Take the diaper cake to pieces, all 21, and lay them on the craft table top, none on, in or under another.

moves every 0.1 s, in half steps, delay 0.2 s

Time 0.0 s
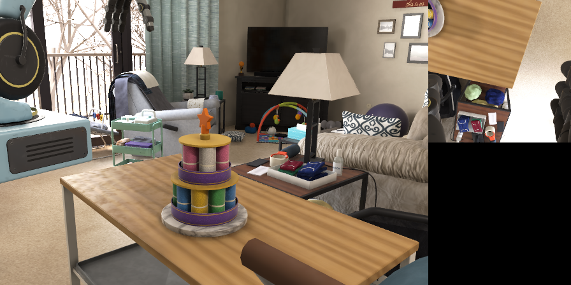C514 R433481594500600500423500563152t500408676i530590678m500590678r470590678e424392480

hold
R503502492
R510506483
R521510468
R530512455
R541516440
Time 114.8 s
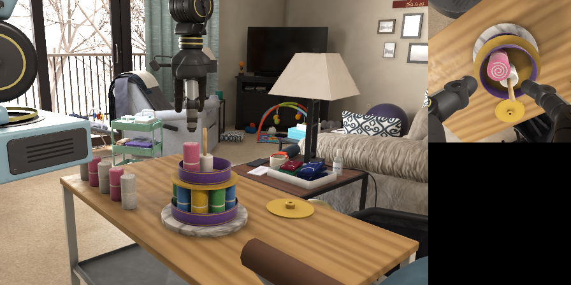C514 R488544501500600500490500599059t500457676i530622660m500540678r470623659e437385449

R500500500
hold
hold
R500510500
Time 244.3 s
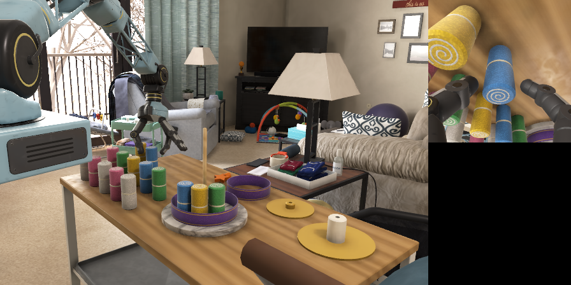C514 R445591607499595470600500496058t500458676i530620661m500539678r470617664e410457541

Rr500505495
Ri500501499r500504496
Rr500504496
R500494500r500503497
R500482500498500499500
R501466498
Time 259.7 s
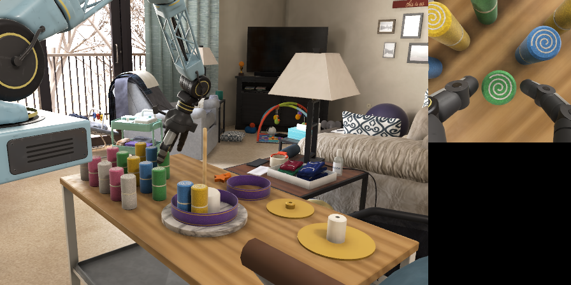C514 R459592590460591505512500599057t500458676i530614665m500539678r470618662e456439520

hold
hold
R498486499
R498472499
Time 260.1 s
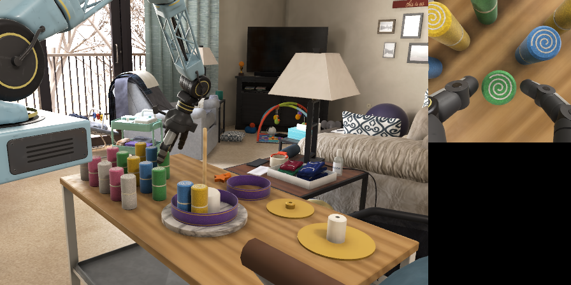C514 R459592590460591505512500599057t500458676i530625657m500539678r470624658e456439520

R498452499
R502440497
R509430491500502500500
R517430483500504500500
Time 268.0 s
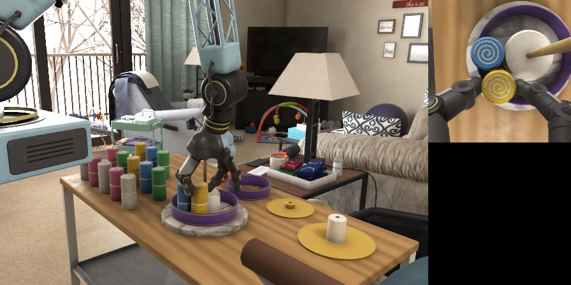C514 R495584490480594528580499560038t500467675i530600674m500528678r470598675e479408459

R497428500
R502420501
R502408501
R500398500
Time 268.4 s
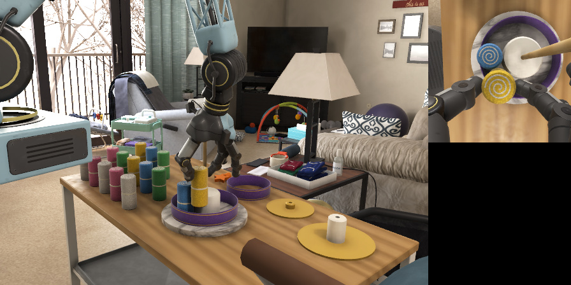C514 R495572490480594528580499560038t500467675i530596676m500528678r470594676e468400458

R498394499
R498394499
R501396498
R501394498
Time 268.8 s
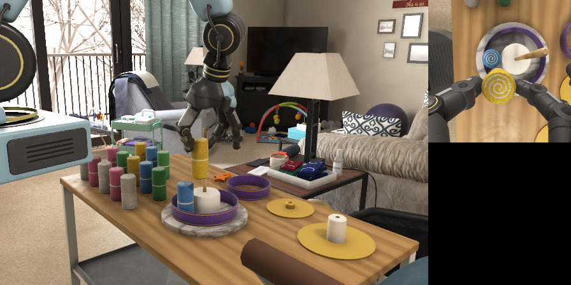C514 R495555490481594528580499560038t500467675i530596676m500528678r470594676e450390452

R500394500
R498398506
R493418527
R488442551
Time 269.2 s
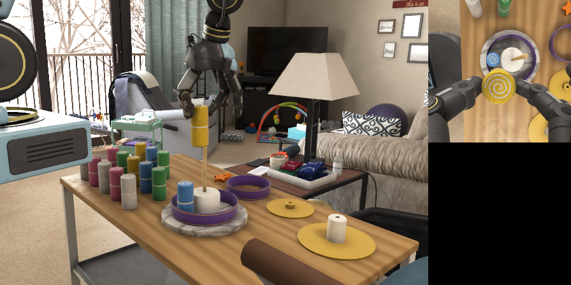C514 R495532490481594528580499560038t500467675i530596676m500528678r470594676e434383442

R483470579
R482488596
R479498604
R477502604
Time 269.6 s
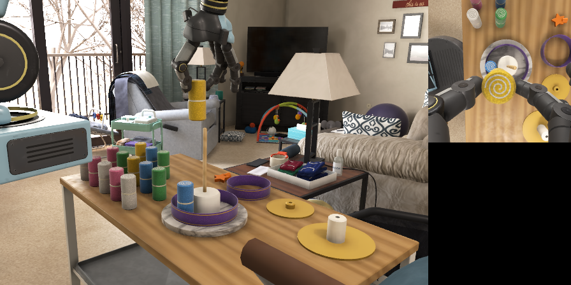C514 R493519499481594528580499560038t500467675i530596676m500528678r470594676e426381439

R473506602
R475512600
R476528594
R476544588
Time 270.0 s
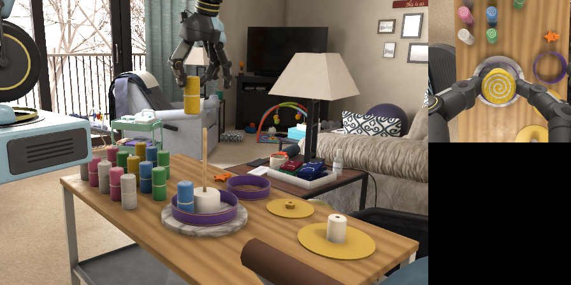C514 R488519519480594527580500560038t500467675i530596676m500528678r470594676e429382446

R475558583
R476560581e527526569
R474564580
R473564582
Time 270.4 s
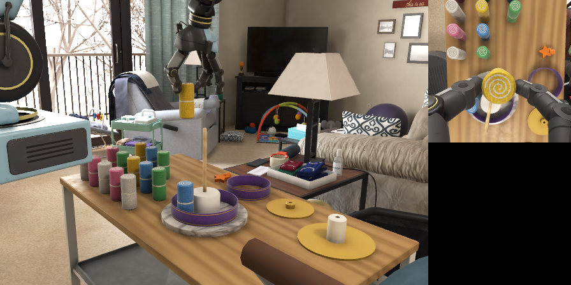C514 R483527538480594527580500560038t500467675i530596676m500528678r470594676e435386457

R476564581
R481562578
R478560578
R477562577
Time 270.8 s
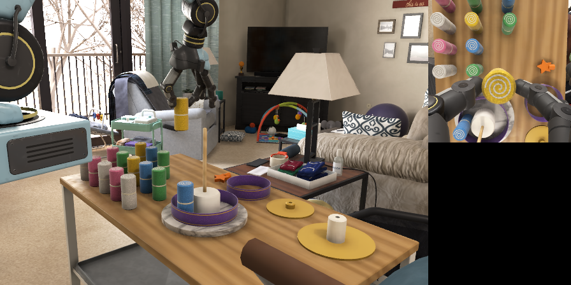C514 R478539554480594527580500560037t500467675i530596676m500528678r470594676e440393472

R476568571
R481576560
R487588538
R497596515
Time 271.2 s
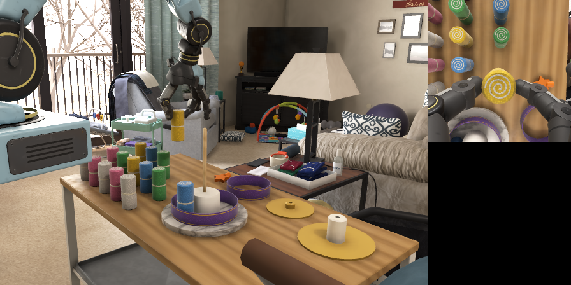C514 R473552569480594527580500560037t500467675i530596676m500528678r470594676e444401486

R503598500
R502590497
R502578497
R502566497
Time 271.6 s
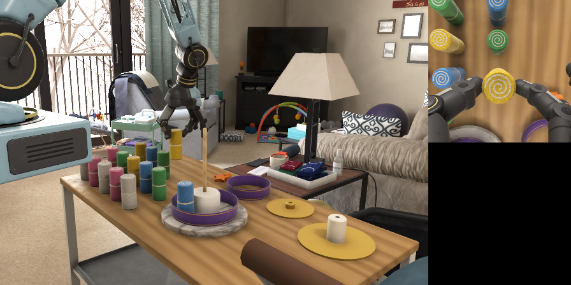C514 R472570575480594527580500560037t500467675i530596676m500528678r470594676e452412496

R502552497
R500540497
R500528497e512518511
R500518497
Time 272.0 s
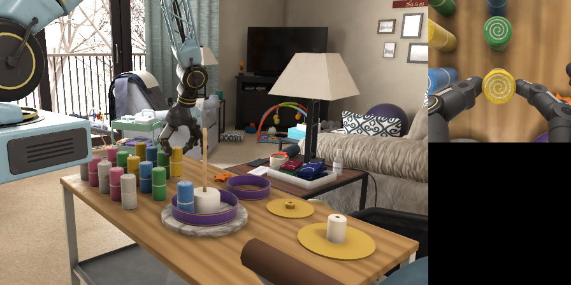C514 R472584574480594527580500560037t500467675i530596676m500528678r470594676e460420501

R500508500
R500502500
hold
hold
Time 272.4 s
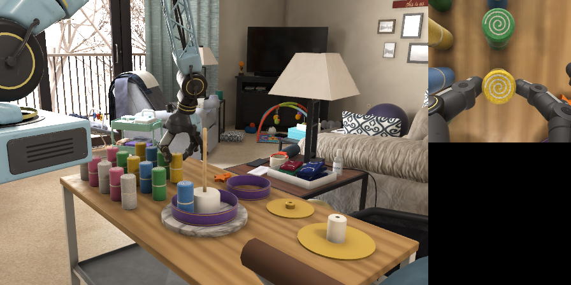C514 R472589574480594528580500560037t500467675i530596676m500528678r470594676e462423503

R500500500
R498504499
R498506499
R498508499
R500508500
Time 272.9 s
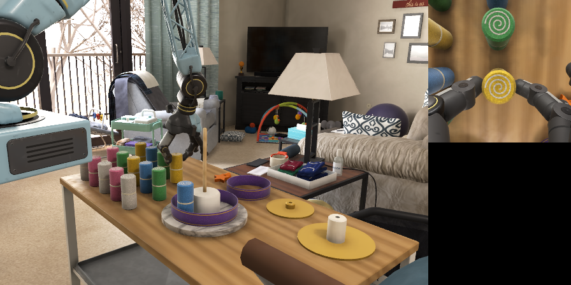C514 R472589574480594528580499560037t500467675i530596676m500528678r470594676e462423503

R500508500
R500508500
R500506500
R500506500
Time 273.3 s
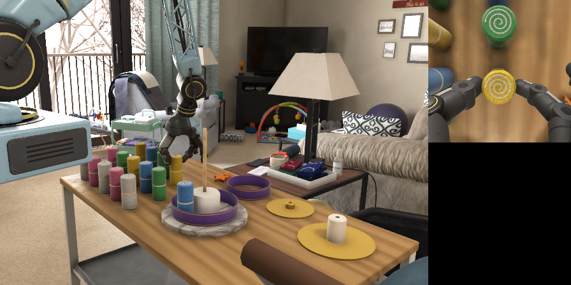C514 R472591574480594528580499560037t500467675i530596676m500528678r470594676e463424503

R500500500
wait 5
Ri500499500m500487497
Rt500504499m500494499
Rt500499500i500501500m500500501
Ri500501500m500501500
Rt500499500
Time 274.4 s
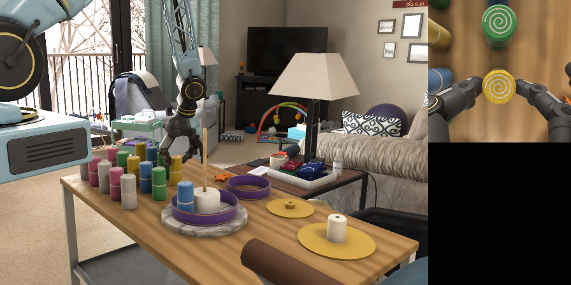C514 R471591574480594528580499560040t500466676i530596676m500529678r470594676e463425503

Rt500499500m500501499
Rt500498500i500503498m500502500r500504498
Rt500493500i500508496m500507500r500509496
Rt500491500i500516491m500509500r500519490
Rt500494500i500516490r500517490
Ri500518487m500504500r500515490
Rr500512491
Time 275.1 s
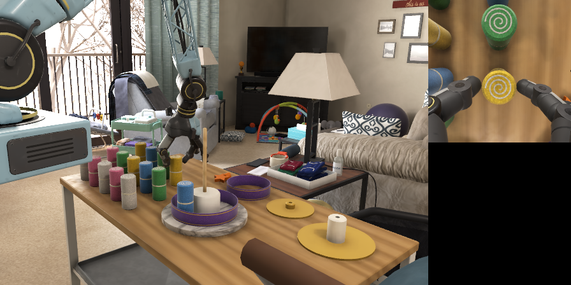C514 R471591574480594528580499560051t500461676i530604672m500536678r470603672e463425503

Ri500509492r500509493
Ri500505496r500507495
Rr500504497
hold
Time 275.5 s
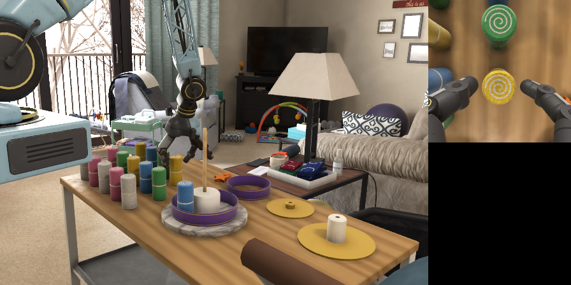C514 R471591574480594528580499560058t500458675i530621660m500539678r470620660e463425503

hold
R502486501
R502472501
R500452500
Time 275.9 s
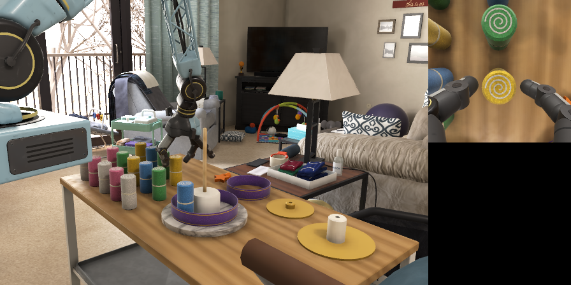C514 R471591574480594528580499560058t500458675i530624657m500539678r470624657e463425503

R497440498
R497430493498496499500
R497430483496490495500
R496444465493482490500
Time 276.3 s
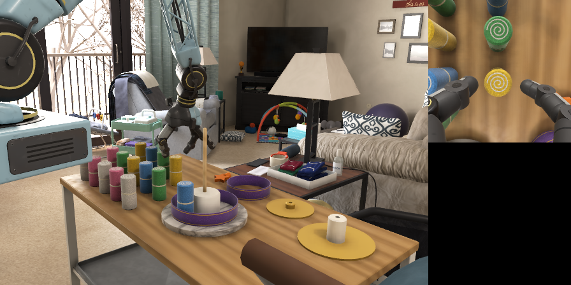C514 R472583574480594528580499560058t500458675i530624657m500539678r470624657e459419501

R494460451491476486500
R492476440490470483500
R490486436488468482500
R489490433488466482500
